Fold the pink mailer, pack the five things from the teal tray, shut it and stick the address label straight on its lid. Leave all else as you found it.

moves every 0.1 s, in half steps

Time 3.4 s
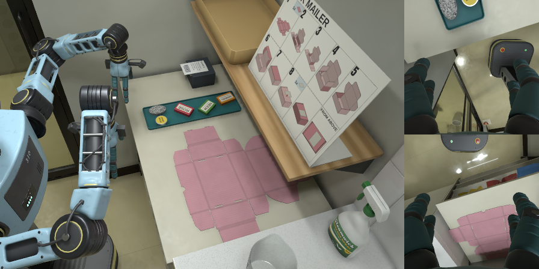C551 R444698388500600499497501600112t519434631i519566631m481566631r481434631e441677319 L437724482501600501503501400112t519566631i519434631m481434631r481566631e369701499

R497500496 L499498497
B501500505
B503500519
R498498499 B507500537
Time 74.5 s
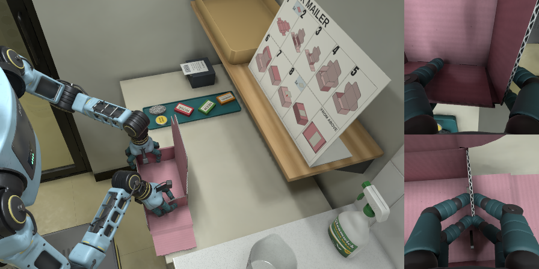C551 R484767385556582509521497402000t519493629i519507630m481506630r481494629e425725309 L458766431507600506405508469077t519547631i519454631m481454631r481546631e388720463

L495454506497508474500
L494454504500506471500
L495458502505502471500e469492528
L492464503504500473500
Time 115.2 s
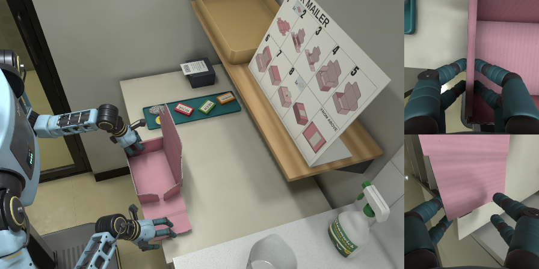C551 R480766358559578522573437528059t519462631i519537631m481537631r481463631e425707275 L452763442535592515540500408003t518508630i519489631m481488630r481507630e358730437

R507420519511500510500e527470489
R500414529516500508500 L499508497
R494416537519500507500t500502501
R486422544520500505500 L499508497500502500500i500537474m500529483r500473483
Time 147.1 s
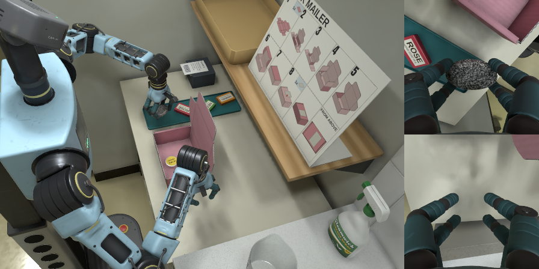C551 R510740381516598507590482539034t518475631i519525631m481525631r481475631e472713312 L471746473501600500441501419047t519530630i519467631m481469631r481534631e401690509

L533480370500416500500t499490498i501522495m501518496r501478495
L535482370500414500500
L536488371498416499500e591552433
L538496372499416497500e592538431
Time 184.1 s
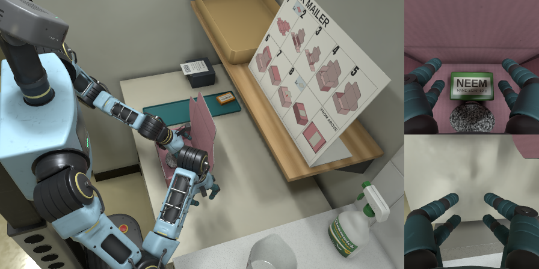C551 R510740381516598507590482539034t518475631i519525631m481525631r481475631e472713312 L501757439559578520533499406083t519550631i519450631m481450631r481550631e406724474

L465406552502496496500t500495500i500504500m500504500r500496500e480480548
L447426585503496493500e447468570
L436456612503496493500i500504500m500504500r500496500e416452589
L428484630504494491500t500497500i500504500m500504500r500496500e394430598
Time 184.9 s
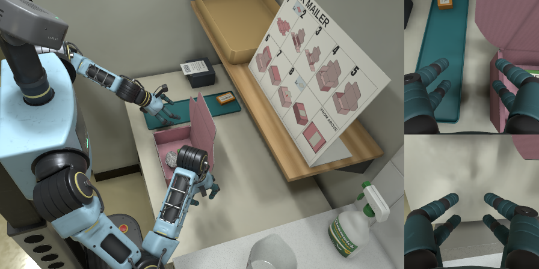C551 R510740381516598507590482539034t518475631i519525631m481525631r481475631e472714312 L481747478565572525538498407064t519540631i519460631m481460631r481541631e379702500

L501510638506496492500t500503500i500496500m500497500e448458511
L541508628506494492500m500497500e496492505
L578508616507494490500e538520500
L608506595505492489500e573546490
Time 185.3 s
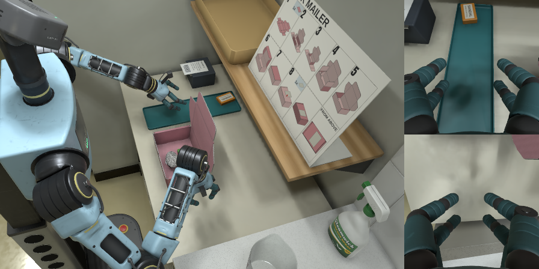C551 R510740381516598507590482539034t518475631i519525631m481525631r481475631e472714312 L489749499568568529540499408070t519543631i519457631m481457631r481543631e375698501

L625504577504494491500
L636502559504494491500
L643502548505496489500
L647502540505496489500
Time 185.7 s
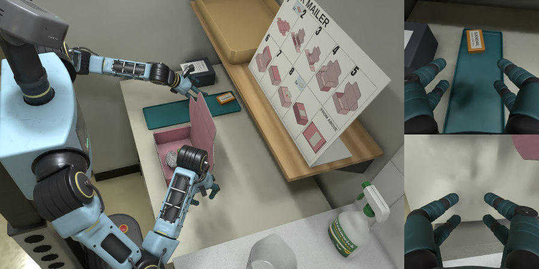C551 R510740381516598507590482539034t518475631i519525631m481525631r481475631e472713312 L512750511570564533543499410070t519543631i519457631m481456631r481543631e392708498

L648502539505496489500e642524461
L648500537504496491500e648506459
L643498534506496492500e647488456
L602496519505498494500
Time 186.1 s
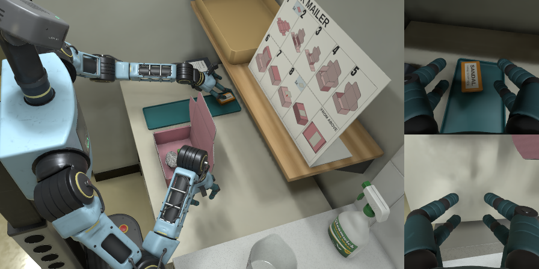C551 R510740381516598507590482539034t518475631i519525631m481525631r481475631e472714312 L536751519572559536546498411070t519543631i519457631m481456631r481543631e416710491

L553494505
L518494495
hold
hold
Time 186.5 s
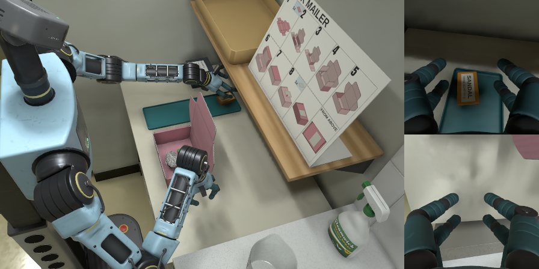C551 R510740381516598507590482539034t518475631i519525631m481525631r481475631e472714312 L540750519573558537546499411070t519543631i519457631m481456631r481543631e423709489

hold
hold
hold
hold
hold
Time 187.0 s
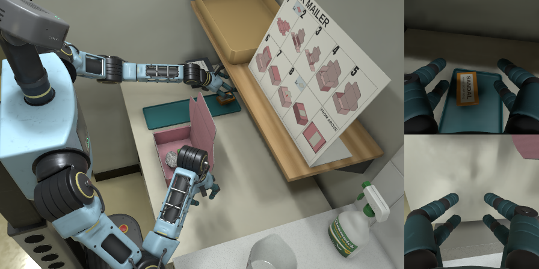C551 R510740381516598507590482539034t518475631i519525631m481525631r481475631e472714312 L541750519573558537546499411070t519543631i519457631m481456631r481543631e423709489

L503530504500496500500t500495500i500504500m500505500r500496500
L505560509500492500500
L506570507i500504500r500496500
L501558503t500499500
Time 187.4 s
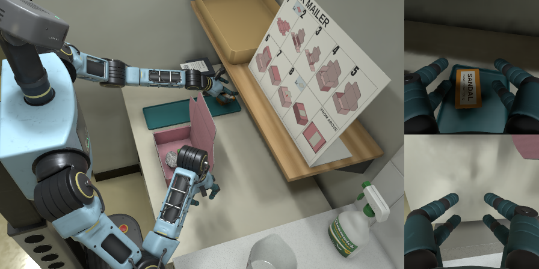C551 R510740381516598507590482539034t518475631i519525631m481525631r481475631e472714312 L542759521571558539549499413062t519539631i519460631m481461631r481540631e427710485

L498542499t500493499i500510499m500510499r500490499
L497532496t500497500i500504500m500504500r500496500
L498524495t500492499i500511499m500512499r500489499
L499518493t500503500i500497500m500497500r500503500
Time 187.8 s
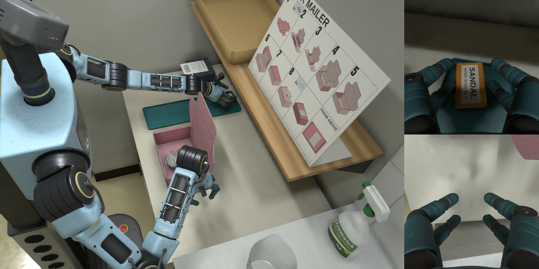C551 R510740381516598507590482539034t518475631i519525631m481525631r481475631e472714312 L542765520571558539549499413049t519533631i519468631m481468631r481532631e429711482

L500510496m500496500
hold
hold
Lt500495500i500505500m500505500r500495500
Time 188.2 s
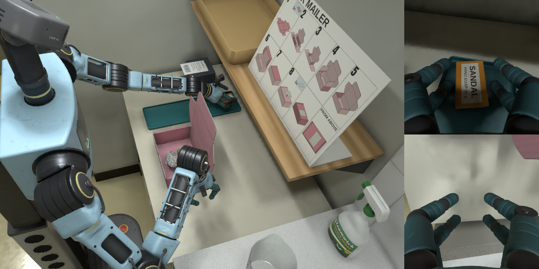C551 R510740381516598507590482539034t518475631i519525631m481525631r481475631e472714312 L542766520571558539549499413058t519537631i519463631m481463631r481537631e429711481

Li500505500m500505500r500495500
Li500505500m500505500r500495500
Lt500495500i500505500m500505500r500495500
Lt500495500i500505500m500505500r500495500
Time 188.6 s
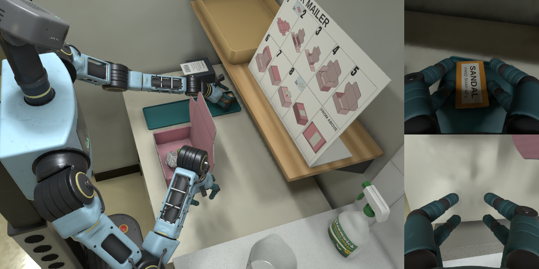C551 R510740381516598507590482539034t518475631i519525631m481525631r481475631e472714312 L542766520571558539549499413046t519531631i519469631m481468631r481531631e429711481

Lt500495500i500505500m500505500r500495500
Lt500495500i500505500m500499500r500500499
Lt500495500i500505500m500499500r500501500
Lt500495500i500505500r500500499
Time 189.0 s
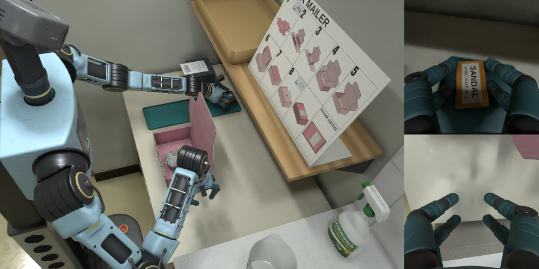C551 R510740381516598507590482539034t518475631i519525631m481525631r481475631e472714312 L542766520571558539549499413035t519525631i519474631m481468631r481531631e429711481

Lt500495500i500505500r500499500
Lt500496500i500505500r500499500
Lt500496500i500505500r500500501
Lt500496500i500505500
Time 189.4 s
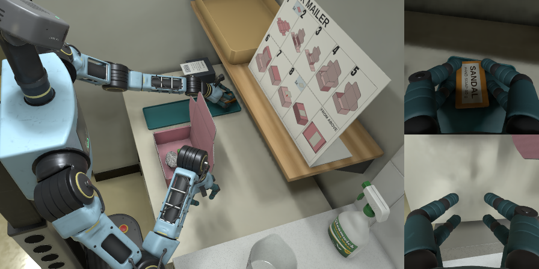C551 R510740381516598507590482539034t518475631i519525631m481525631r481475631e472714312 L542766520571558539549499413024t519520631i519480631m481468631r481531631e429711481

Lt500496500i500505500
Lt500496500i500505500
Lt500496500i500505500r500500499
Lt500496500i500505500
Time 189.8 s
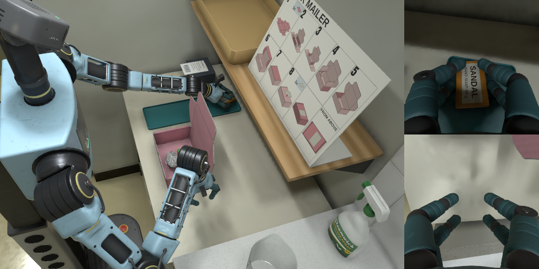C551 R510740381516598507590482539034t518475631i519525631m481525631r481475631e472714312 L542766520571558539549499413014t519515631i519485631m481468631r481532631e429711481

Lt500496500i500505500
Lt500496500i500505500
Lt500496500i500505500
Lt500496500i500505500
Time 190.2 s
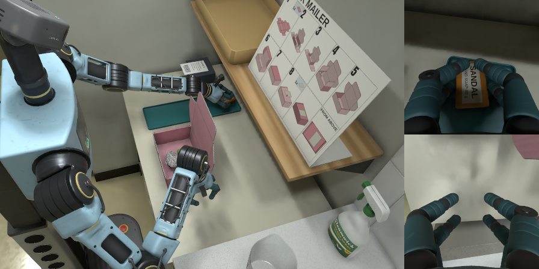C551 R510740381516598507590482539034t518475631i519525631m481525631r481475631e472714312 L542766520571558539549499413003t519510631i519491631m481468631r481532631e429711481

Lt500496500i500505500
Lt500496500i500505500
Li500502500m500501500
Lt500496498i500507497m500508499r500493499
Lt500491495i500515492m500517496r500484497
Lt500486493i500522487m500525493r500476494
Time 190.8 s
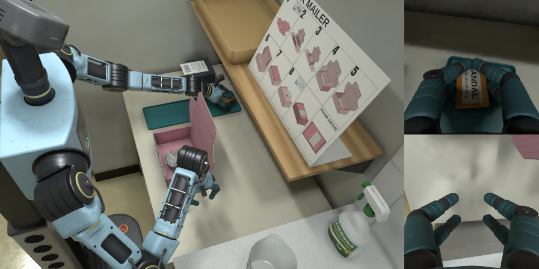C551 R510740381516598507590482539034t518475631i519525631m481525631r481475631e472714312 L542766520571558539549499413000t519506630i519495631m481470631r481530631e429711481

Lt500486493i500522487m500525493r500476493
Lm500524493r500476493
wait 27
L496494498
L495482497
L490464498
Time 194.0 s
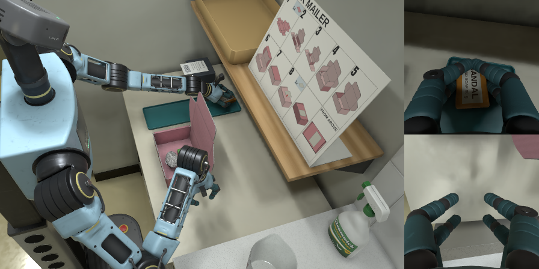C551 R510740381516598507590482539034t518475631i519525631m481525631r481475631e472714312 L542764520571558539549499413000t519505630i519495631m481471631r481529631e429711482

L481440498
L472424498e455496539
L477436498
hold
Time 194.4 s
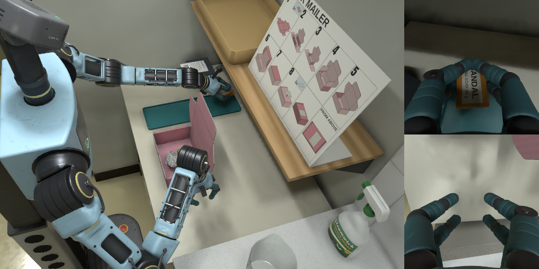C551 R510740381516598507590482539034t518475631i519525631m481525631r481475631e472713312 L538754520571558539549499413000t519505630i519495631m481471631r481529631e422711487

L495488497
hold
hold
hold
hold
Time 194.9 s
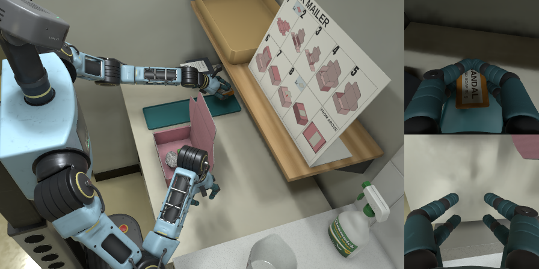C551 R510740381516598507590482539034t518475631i519525631m481525631r481475631e472713312 L538753520571558539549499413000t519505630i519495631m481471631r481529631e421711488

hold
L496496498
hold
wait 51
L463476494
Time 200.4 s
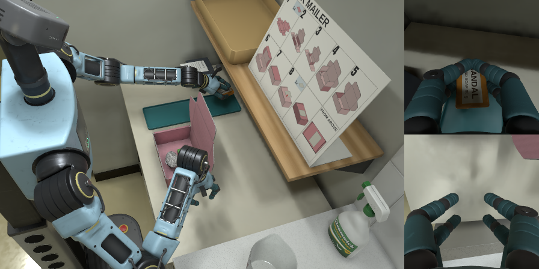C551 R510740381516598507590482539034t518475631i519525631m481525631r481475631e472713312 L538753520571558539549499413000t519505630i519495631m481471631r481529631e421711488

L427456486
L391454478500504500500
L374468472e374492542
L366482466500506500500e369480540
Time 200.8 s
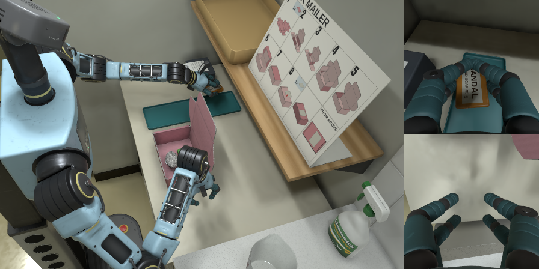C551 R510740381516598507590482539034t518475631i519525631m481525631r481475631e472714312 L523747517572558538548499412000t519505630i519495631m481471631r481529631e405711493

L363490462500506500500e367468534
L363492458500506500500e367456528
L363492453500506500500
L370490439500508500500
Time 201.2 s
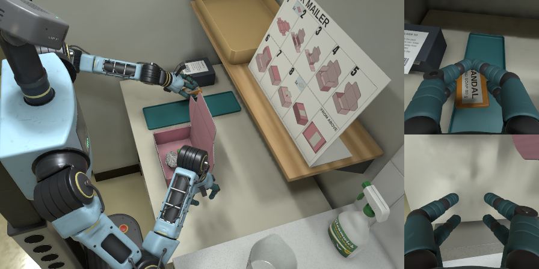C551 R510740381516598507590483539034t518475631i519525631m481525631r481475631e472714312 L499745510573558536545499411000t519505630i519495631m481471631r481529631e382705498

L382490422e390470479
L400490402499506502500e411494458
L421488386501504503500e432514448
L450486372502504501500e461532446
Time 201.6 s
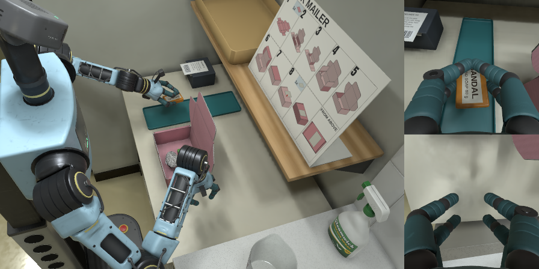C551 R510740381516598507590483539034t518475631i519525631m481525631r481475631e472713312 L482744495574558533541498409000t519505630i519495631m481471631r481529631e365702493

L475486365500506500500e490550442
L505486363e521570437
L529486363500506500500e548582430
L546488365500506500500e570586422
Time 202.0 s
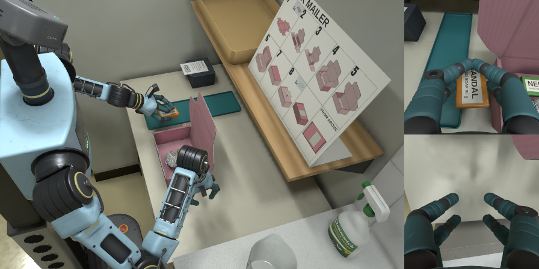C551 R510740381516598507590482539034t518475631i519525631m481525631r481475631e472713312 L481742472575558531539499408000t519505630i519495631m481471631r481529631e367712483

L555492365500508500500e579582416
L560500367498508499500e584572411
L560510372498508499500e581556412
L554536386498508499500e564540424
